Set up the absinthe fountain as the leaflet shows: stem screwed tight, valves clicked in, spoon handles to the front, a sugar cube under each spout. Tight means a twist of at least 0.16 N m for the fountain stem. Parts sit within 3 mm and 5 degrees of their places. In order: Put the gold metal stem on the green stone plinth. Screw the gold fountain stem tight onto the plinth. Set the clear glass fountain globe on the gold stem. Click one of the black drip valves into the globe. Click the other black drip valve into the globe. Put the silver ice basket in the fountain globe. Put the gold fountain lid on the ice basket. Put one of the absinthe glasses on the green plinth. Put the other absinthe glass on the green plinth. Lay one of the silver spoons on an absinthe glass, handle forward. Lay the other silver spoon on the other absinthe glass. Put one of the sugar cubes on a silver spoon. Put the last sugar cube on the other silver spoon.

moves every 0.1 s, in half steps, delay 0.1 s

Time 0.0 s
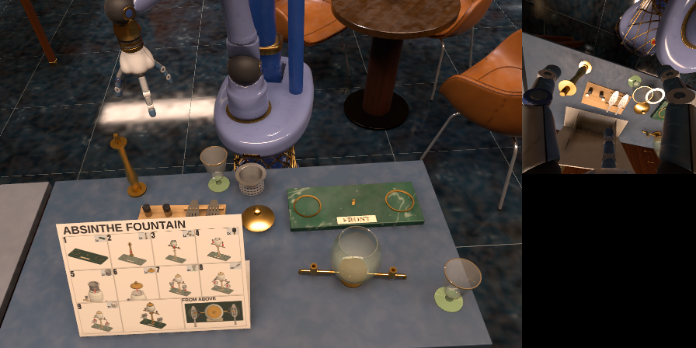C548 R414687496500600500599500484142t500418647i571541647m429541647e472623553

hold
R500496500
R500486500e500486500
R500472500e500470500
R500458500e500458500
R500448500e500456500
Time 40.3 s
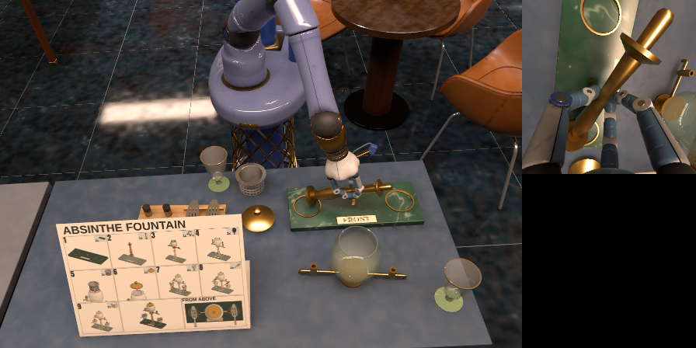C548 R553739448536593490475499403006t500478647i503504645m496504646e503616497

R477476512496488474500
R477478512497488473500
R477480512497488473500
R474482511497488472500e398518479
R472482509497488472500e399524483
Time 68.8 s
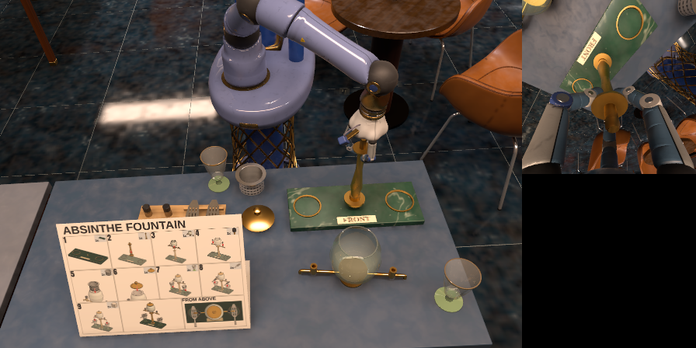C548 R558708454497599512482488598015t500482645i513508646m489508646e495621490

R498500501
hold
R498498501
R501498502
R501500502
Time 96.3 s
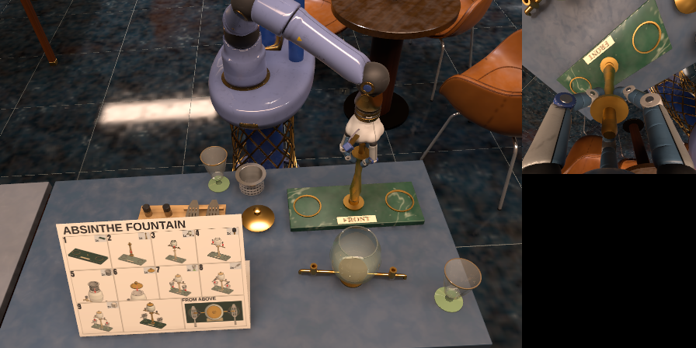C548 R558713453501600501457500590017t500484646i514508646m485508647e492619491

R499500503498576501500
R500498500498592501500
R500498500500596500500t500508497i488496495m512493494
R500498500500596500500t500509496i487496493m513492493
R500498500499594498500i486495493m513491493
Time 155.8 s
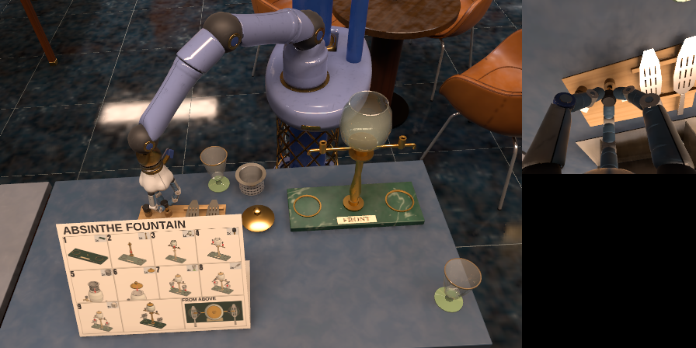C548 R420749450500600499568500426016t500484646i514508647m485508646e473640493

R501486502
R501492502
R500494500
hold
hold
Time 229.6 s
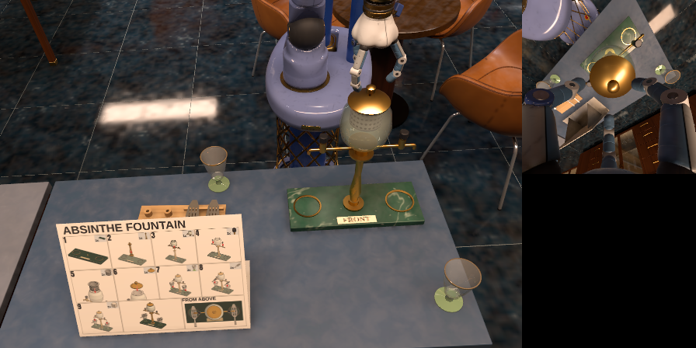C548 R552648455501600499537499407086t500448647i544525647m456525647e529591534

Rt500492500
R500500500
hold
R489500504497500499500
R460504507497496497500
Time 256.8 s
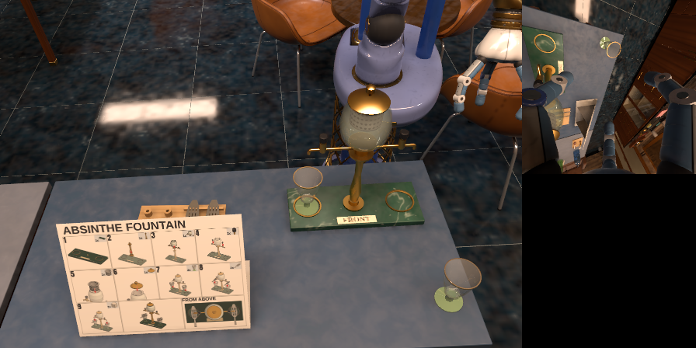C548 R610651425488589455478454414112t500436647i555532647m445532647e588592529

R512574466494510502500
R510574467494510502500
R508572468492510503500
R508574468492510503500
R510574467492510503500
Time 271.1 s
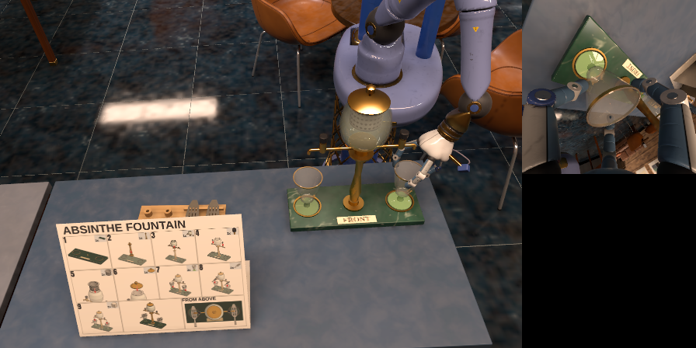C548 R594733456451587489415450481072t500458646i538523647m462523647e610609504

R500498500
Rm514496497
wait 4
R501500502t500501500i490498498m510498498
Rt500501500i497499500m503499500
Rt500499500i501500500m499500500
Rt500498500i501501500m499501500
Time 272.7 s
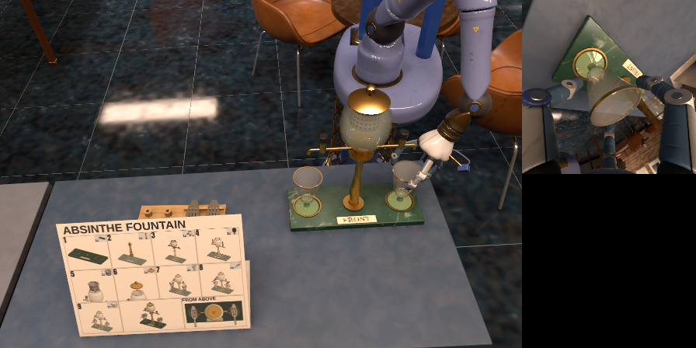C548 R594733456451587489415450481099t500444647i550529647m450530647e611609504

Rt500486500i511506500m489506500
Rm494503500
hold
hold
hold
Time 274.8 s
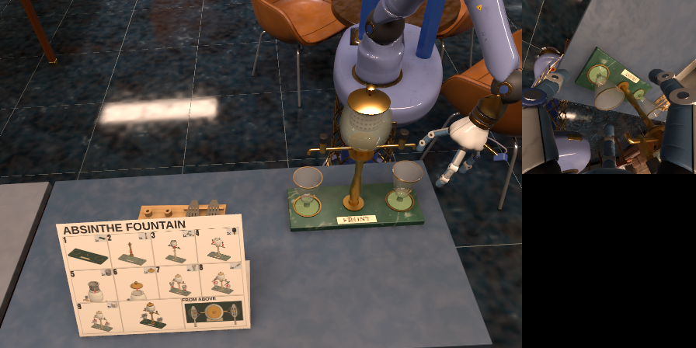C548 R609712443466594495407465486122t500432647i560535647m440534647e603605505

R485466448500510481500i491495500m510494500
R479466450500510481500t500505500i491495500m510494500
R478462448500510481500t500503500i491495500m510494500
R478462448501510483500t500504500i491494500m510494500
R480464448501510483500t500506500i490494500m510494500
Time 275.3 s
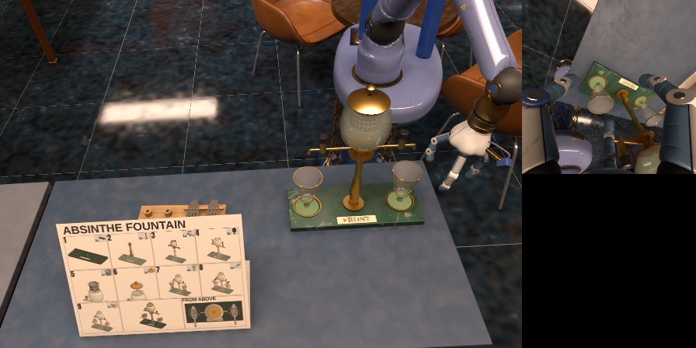C548 R606702429482598499402482495092t500443647i546527647m456525647e596607500

R481466449501510483500t500508500i490494500m510494500
R481468456499508485500t500508500i490494500m511494500
R483472461499508485500t500509500i489494500m511494500
R487476466500506487500t500512500i489494500m511494500
R489480472499504492500t500512500i489494500m511494500
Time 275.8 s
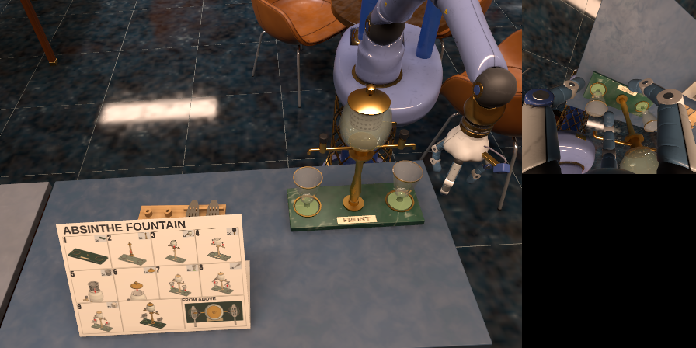C548 R601694417496600500400496503060t500455647i531518647m471517647e590612494

R491486480500504494500t500513500i489494500m505497500
R494490487t500513500i494497500m505497500
R496496493499502498500t500510499i498499499m501499499
Rt500504499i494496498m508496498
R501500502t500503500i498499500m502499500
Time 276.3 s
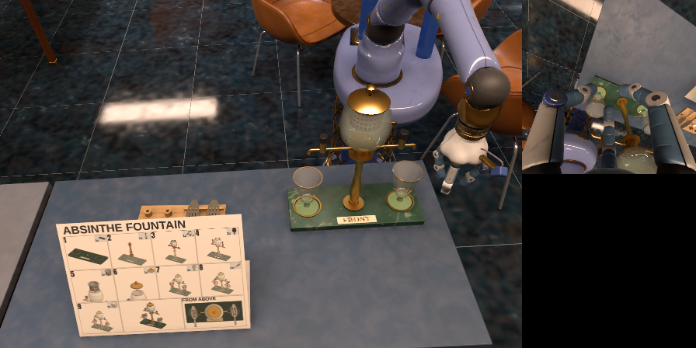C548 R600691413500600501400500506033t500474647i521512647m479512646e589613492

Rt500502499i498499499m502499499
Rt500506498i495497498m504498498 B500499500
Rt500501500i500499500m499500500 B502492500
Rt500502500i497498499m503498499 B504480500
Rt500504499i494497498m506496498 B507467500
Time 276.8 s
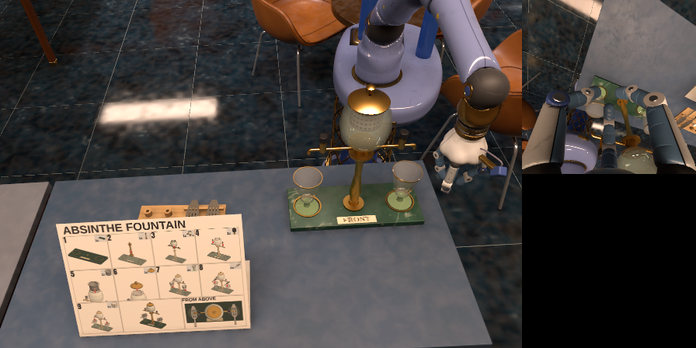C548 R599691413499600500400499506023t500479645i516509645m484509645e587613492

Rt500499501i501501501m499501501 B509456500
Rt500499501i504503502m496503502 B511447501
B512442501
B512439500
Ri502501500 B512439500
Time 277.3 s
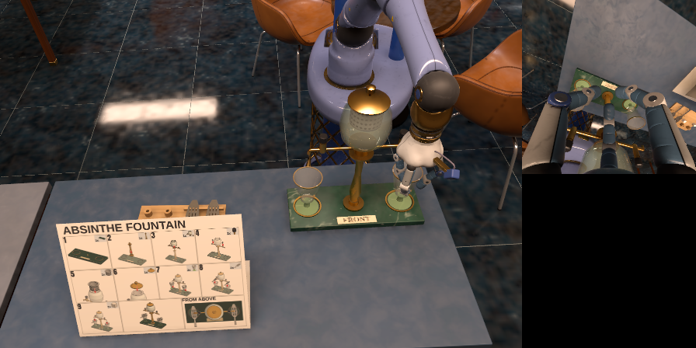C548 R574691412500600500400500506026t500478646i517510646m483510646e563613491

B511444500
B510451501
B508462500
B506474500
B502488500
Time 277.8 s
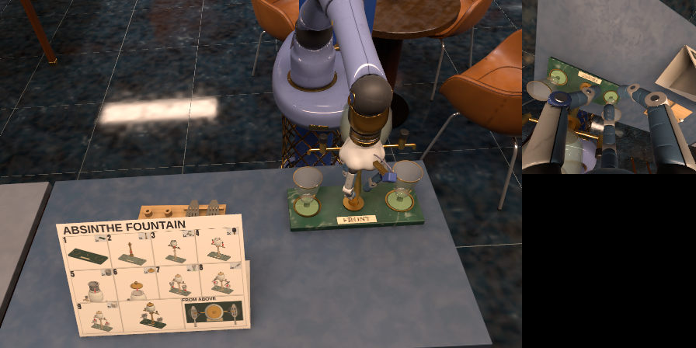C548 R546691411500600500400500505028t500478646i519511646m482511646e535613490

R504500501500500500500
hold
hold
hold
hold
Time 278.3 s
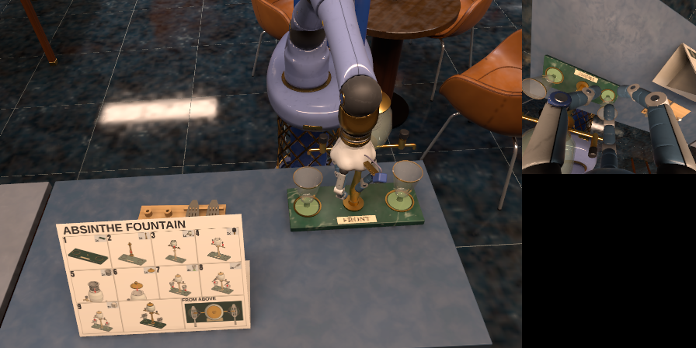C548 R543691411500600500400500505028t500478646i519511646m482511646e532613490

R492502503
R481504506
R470506510
R462508513
R451514516
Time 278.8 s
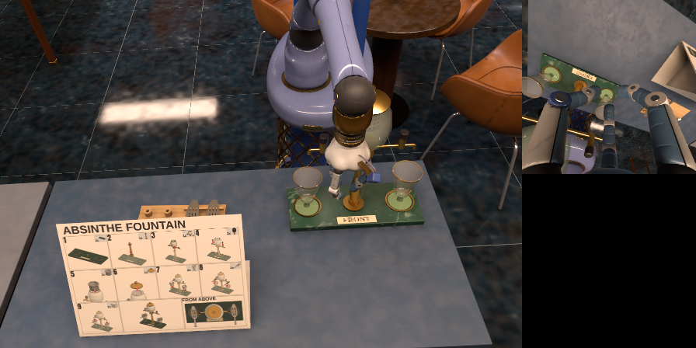C548 R539692412500600500400500505028t500478646i519511646m482511646e530611492

R441518518
R429518520
R422520520
R419524523
R420524527
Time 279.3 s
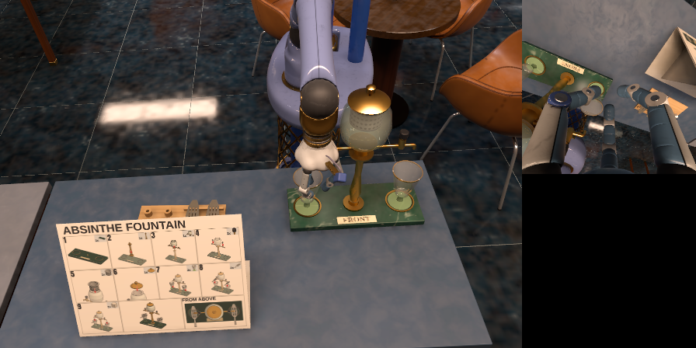C548 R521698417500600500400500505028t500478646i519511646m482511646e522609495

R420522527
R420522525
R420522525
R420524525
R421528522
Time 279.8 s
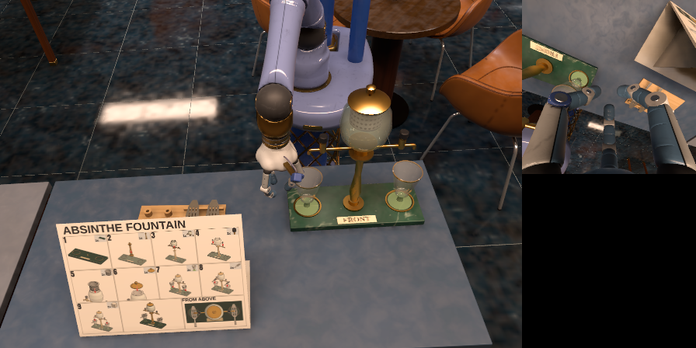C548 R500704424500600500400500505028t500478646i519511646m482511646e514608497

R423532517
R429540513
R432548510
R434554510
R435558507
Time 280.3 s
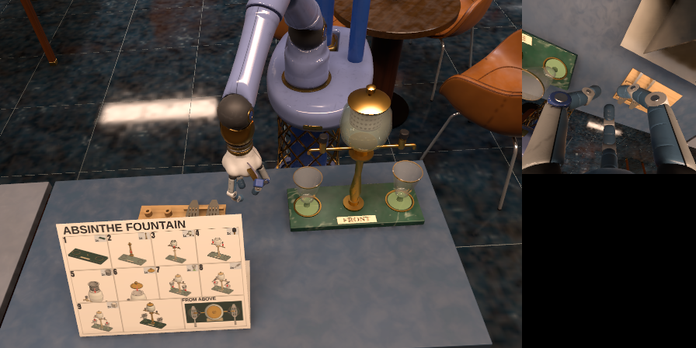C548 R480715428500600501400500505028t500478646i519511646m482511646e505614494

R437560506
R437560506e455536485
R437562506
R442562504498500501500
R450566502
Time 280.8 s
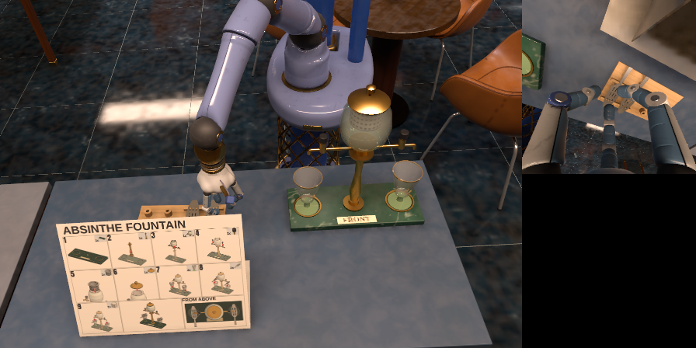C548 R463731430501600501400501506028t500478646i519511646m482511646e494625489

R457568497
R468568494
R480562492
R489552493
R493542492
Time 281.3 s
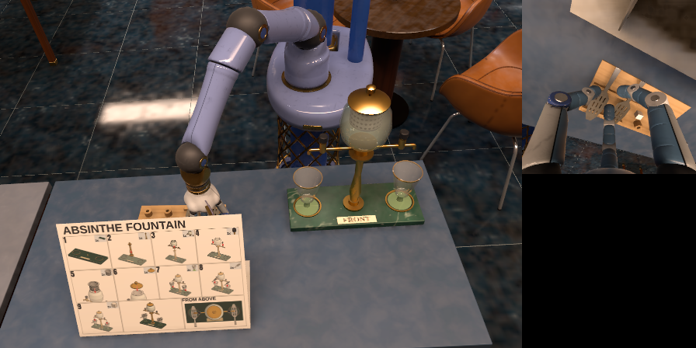C548 R455747429501600501400500505028t500478646i519511646m482511646e488636484

R496532493
R496524495
R497514499
hold
R500500500
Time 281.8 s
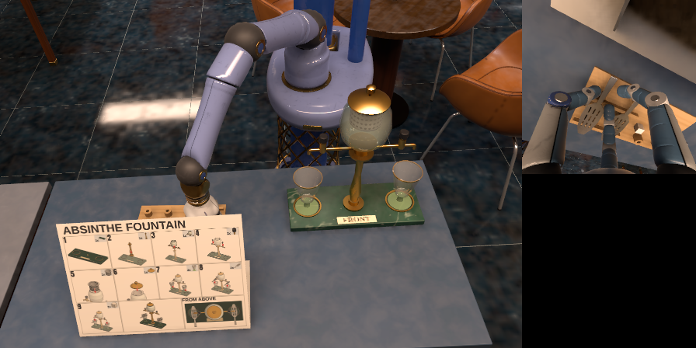C548 R453755427500600500400500505028t500478646i519511646m482511646e486642482

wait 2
R500500500
R499504498
R499508496
R499508496
R499508498
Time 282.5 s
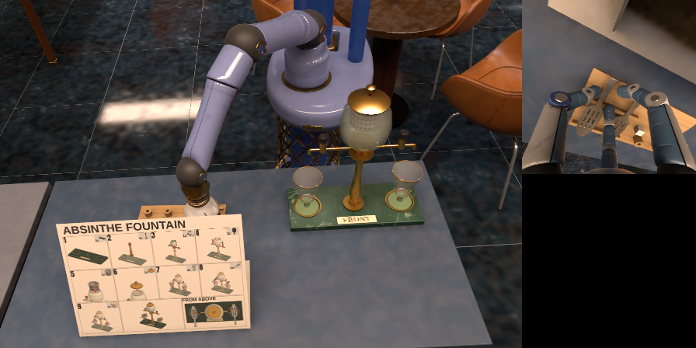C548 R453756427500600500400500505028t500478646i519511646m482511646e486643482

R500510500
R500510500
R500510500
R500508500
R500506500
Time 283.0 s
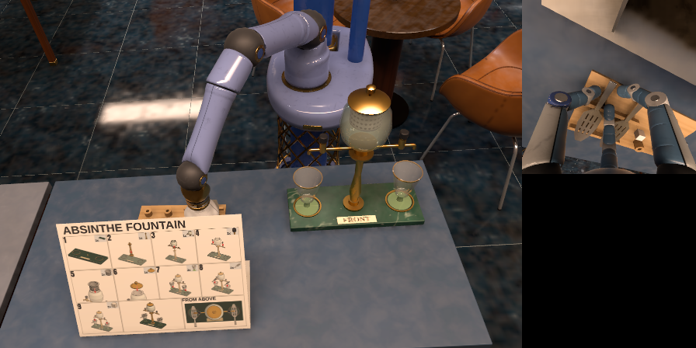C548 R453759427500600500400500505028t500478646i519511646m482511646e486646481

hold
hold
hold
Rt500505500i496497500m504497500
Rt500510500i491495500
Rt500505500i494497500m504497500
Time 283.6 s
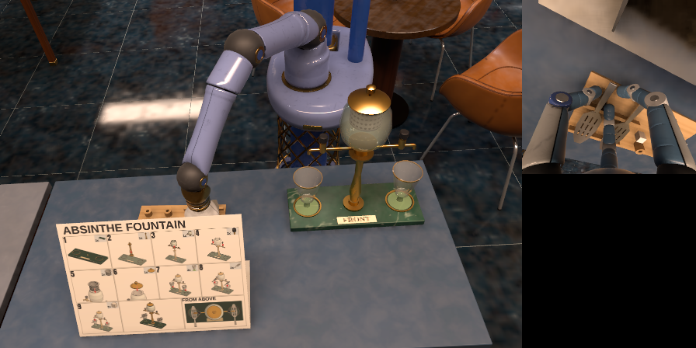C548 R453760426500600500400500505021t500483647i516509647m484509647e486646481

Rt500505500i495497500m504497500
Rt500499500i497497500m504497500
Rt500504498i496497498m503498498
Rt500509496i491494494m508495495
Rt500514493i487491491m512492492
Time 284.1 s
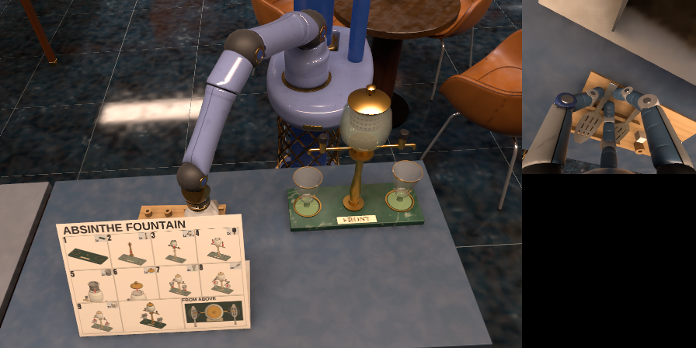C548 R453760426500600500400500505012t500485647i510507646m489508646e486646481

Rt500514493i488491492m512491492
Rt500514493i490491493m510492493
Ri493491495m508492495
Rm507492495
hold
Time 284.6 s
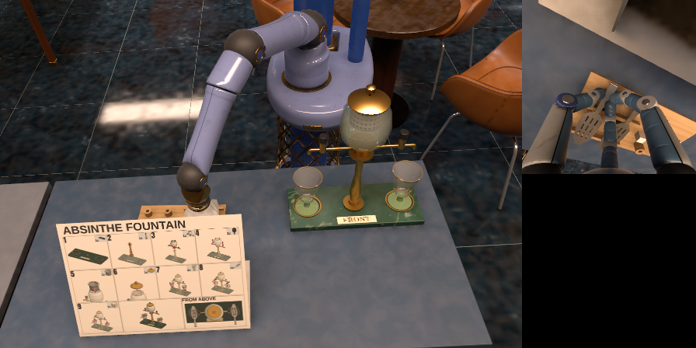C548 R453760426500600500400500505006t500486646i505507644m493507644e486646481

R500498500
R500496500
R500494500i494490495m506491495
R500494500
R500494500
R500494500
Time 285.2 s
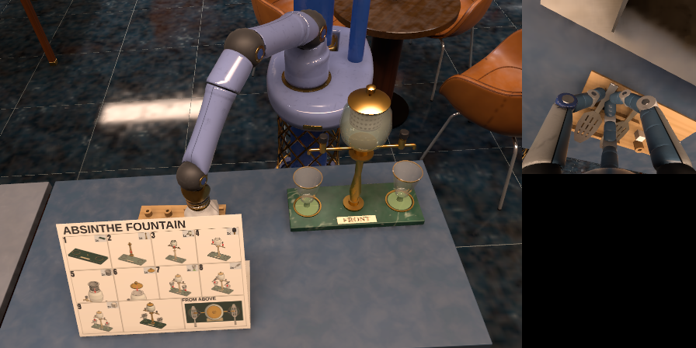C548 R453759426500600500400500505006t500485647i505506644m493506644e486645481

R500492500
R500490500i495489495m506490495
R501492502
R501494502
R500494500
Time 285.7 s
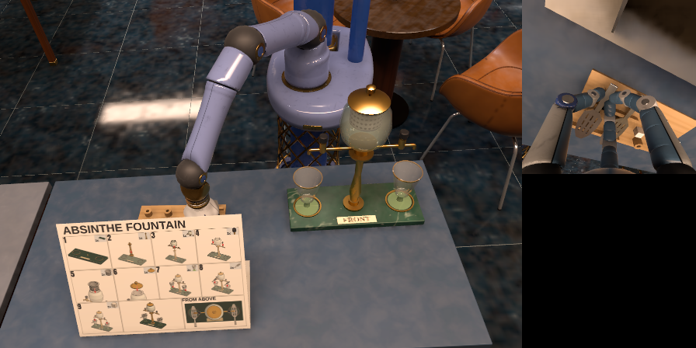C548 R453757427500600500400500505006t500485647i505506644m492506644e486644481

hold
R500496500t500516492i496489496m505491496
hold
hold
Ri497489496
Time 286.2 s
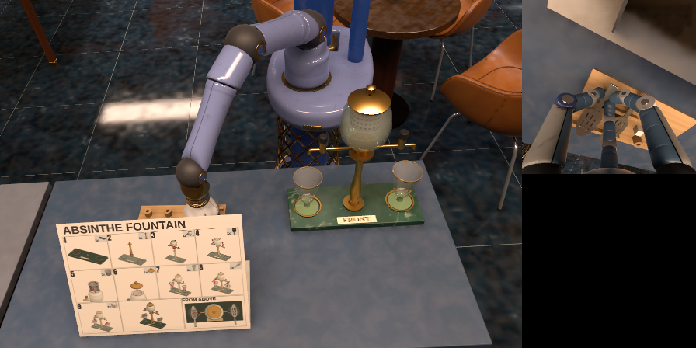C548 R453756427500600500400500505006t500485647i506506644m492506644e486643482

Rt500515492i498490496m504491496
Ri499490497m502492497
R500498500t500514493
R500496500i500490497
R500494500m502492497
R500494500
R500492500
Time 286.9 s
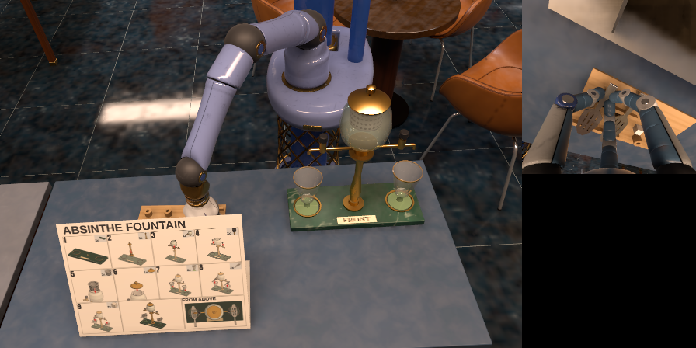C548 R453755426500600500400500505006t500485647i506505644m492505644e486643482

R500492500t500515492
R500492500
R500492500
R500492500
R498492501
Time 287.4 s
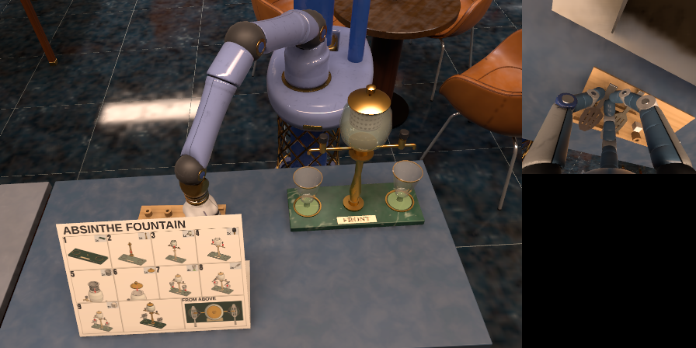C548 R453753426500600500400500505006t500485647i507506644m492505644e487642482

R498494501
R500496500t500516491i497489496m501492497
R502496499
Rt500517491
Rm502491497
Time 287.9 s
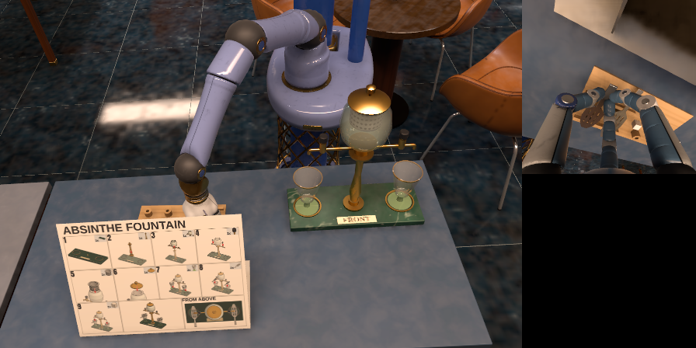C548 R453752426500600500400500505006t500485647i507506644m492505644e487641482

R500498500
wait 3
R501502502
R501504502
R500506500
R500508500
R500510500i497488495m501492497
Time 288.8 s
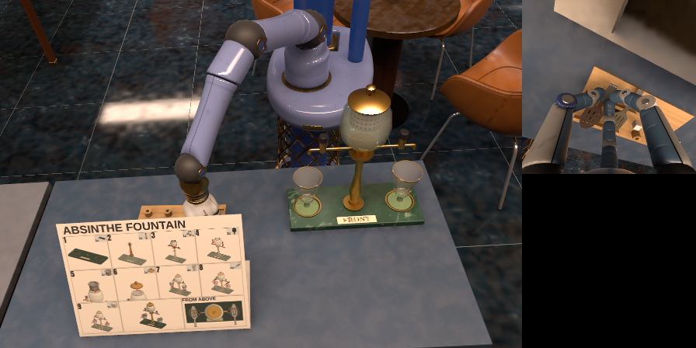C548 R453753426500600500400500505006t500485647i507506645m492505644e487642482

R501512502
R501512502
R500512500t500514493i489492492m509494494
R499510498
R500510500
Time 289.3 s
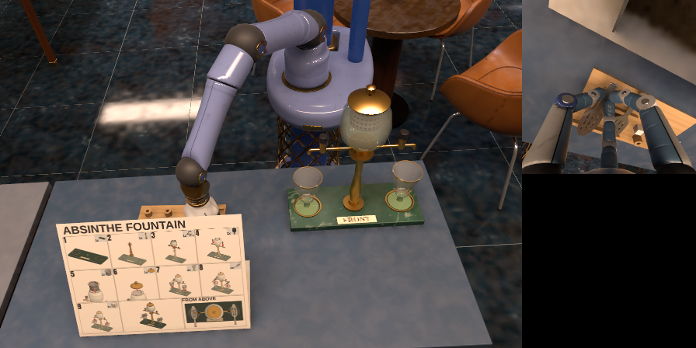C548 R453756427500600500400500505005t500486646i505505643m492505644e486643482

R501510502
R501510502t500507497i496495497m504496497
R500510500t500503499i500497499m500498500
R500508500
hold
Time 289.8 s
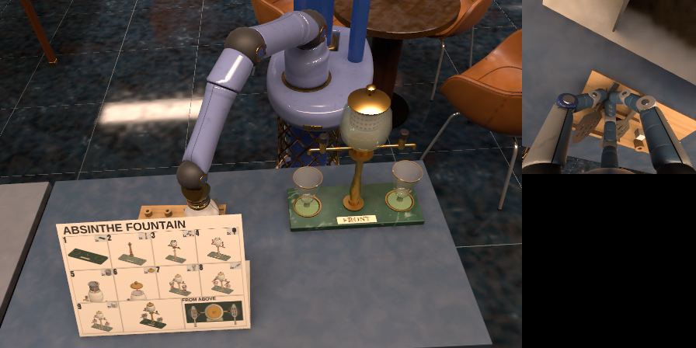C548 R453759427500600500400500505005t500487646i506507644m493506644e486645481

R500502500t500504498
hold
hold
hold
Rt500503499i500497499m499498500
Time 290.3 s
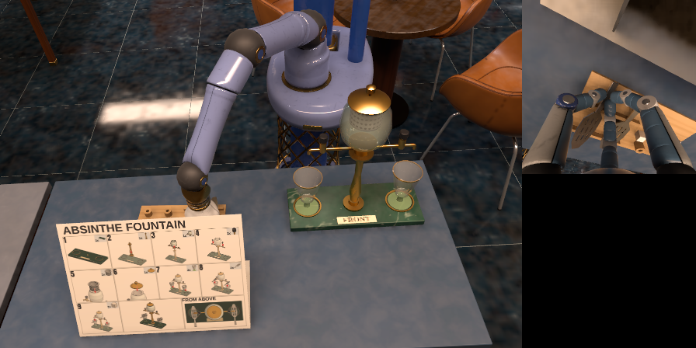C548 R453759427500600500400500505006t500487646i506507645m492506644e486646481

Rt500498500i505500501m495501501
Rt500493500i511503501m490504502
Rt500492501i512504502m489505503
Rt500493500m490504502
Rt500497500m496502501
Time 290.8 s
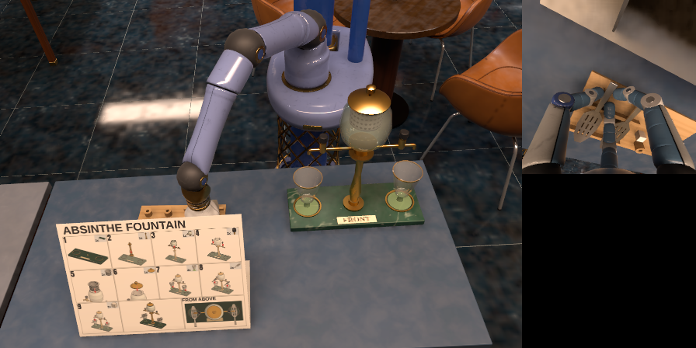C548 R453759427500600500400500505023t500480646i516510646m484510646e486646481

Rt500499500
hold
R500498500
R499494503
R499488503
R500484500
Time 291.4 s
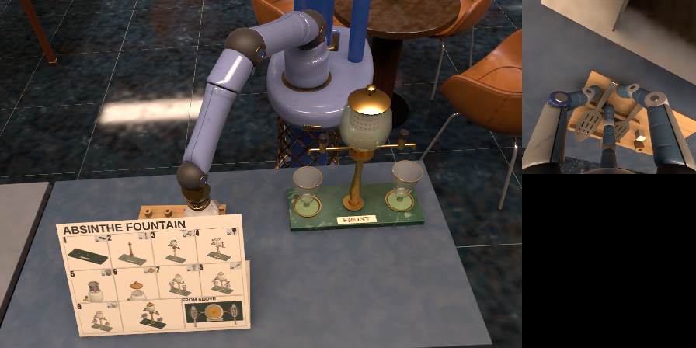C548 R453758427500600500400500505028t500478647i519511647m481511647e486645481

R499484498500504500500t500494500i505503500m495503500
R499488498500510500500t500489500i510506500m490505500
R500490500500520500500t500486500i512507500m488507500
R502494499500530500500
R502498499500536500500
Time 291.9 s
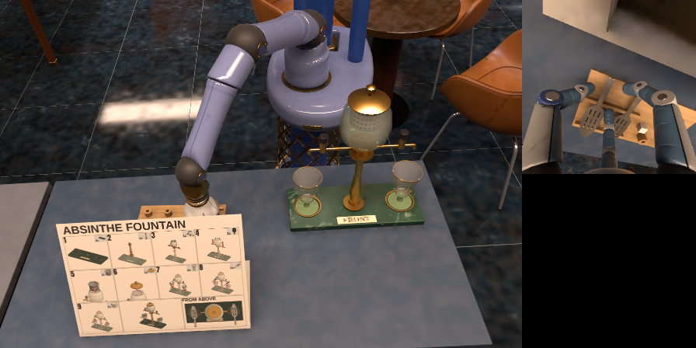C548 R453755427500600500402500519054t500464647i530517647m470517647e487643481

R500500500500538500500
R501498502500538500500
R503498501500538500500
R502498499500538500500
R500498500500538500500
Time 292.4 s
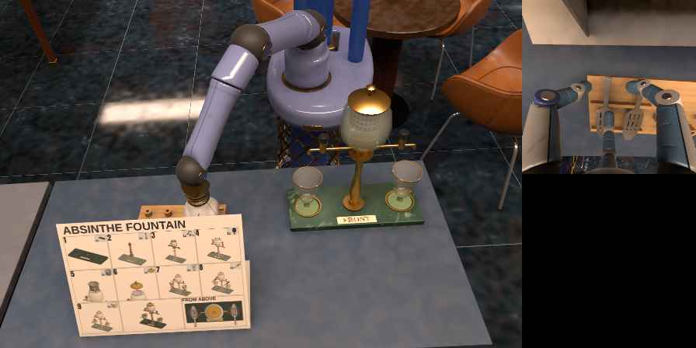C548 R454755426500600500415500552058t500463647i532518647m468518647e490643480

R500500500500536500500
R500500500500536500500
R503500501500538500500e504500499
R501498502500538500500
R501498502500538500500
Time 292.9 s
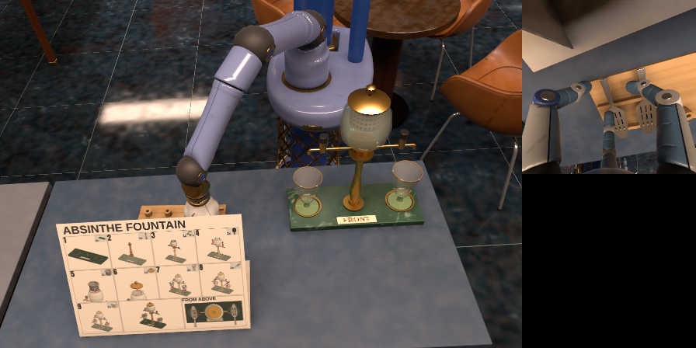C548 R454755426500600500438500578058t500463647i532518647m468519647e492643479

R502498499500538500500
R502500499500536500500
R500498500500536500500
R500498500500538500500
R502498499500538500500
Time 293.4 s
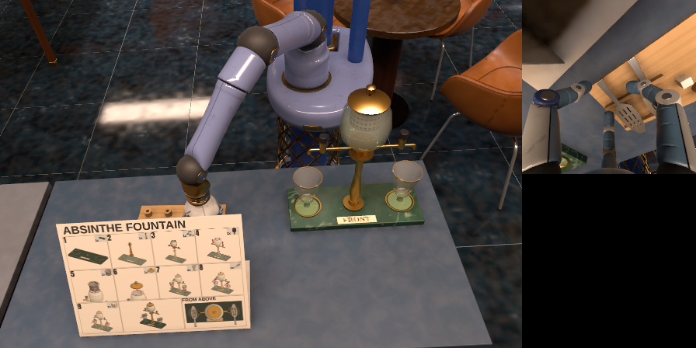C548 R454754426500600500469501595058t500463647i532518647m468519647e495643477

R503500501500538500500
R501500502501538502500
R500500500500534500500
R500498500500526500500
R500498500500516500500
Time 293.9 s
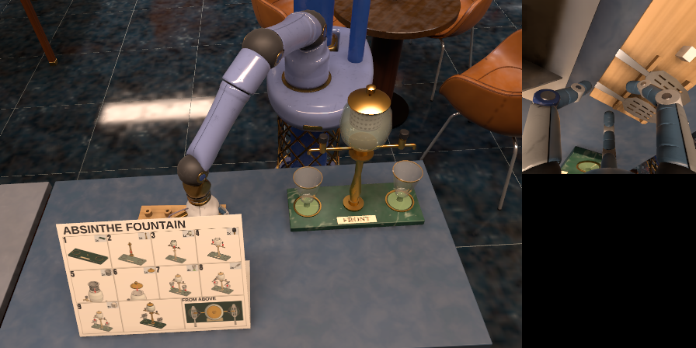C548 R454755426500600500498500600058t500463647i532518647m468519647e497643476

R500498500
hold
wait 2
R500500500
R500502500
R501506502498500501500
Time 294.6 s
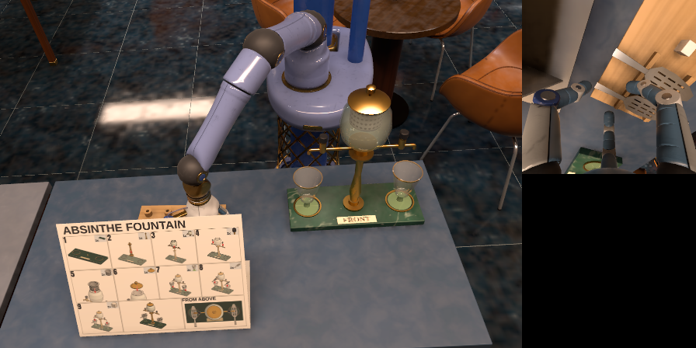C548 R454754426500600500502500600058t500463647i532518647m468519647e497643476

R501510502
R500510500496500499500
R502510499
R500510500
R501512502498500501500
